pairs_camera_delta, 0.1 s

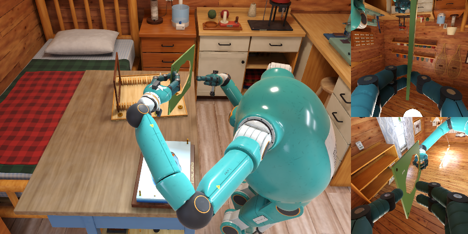R 127 -170 1351, -54 11 -83, 83 24 -51, 19, tips 0 -19 145, 12 18 147, -12 18 146. L -15 -137 1010, 38 -57 73, -92 -24 30, 0, tips 0 8 145, 12 -8 145, -12 -8 147. Base. Camera 1765, 0 -78 -62

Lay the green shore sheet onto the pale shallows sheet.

R: thumb thumb_x=+0 thumb_y=+0 thumb_z=+1 index index_x=+0 index_y=+0 index_z=+0 middle middle_x=+0 middle_y=+0 middle_z=+0 | L: position x=-1 y=+0 z=+0 rotation rx=+0.3 ry=+0.0 rz=-0.1 thumb thumb_x=+0 thumb_y=-23 thumb_z=-14 index index_x=+0 index_y=+16 index_z=-7 middle middle_x=+0 middle_y=+21 middle_z=-11 | base forward=+0 left=+0 turn_left=+0.0
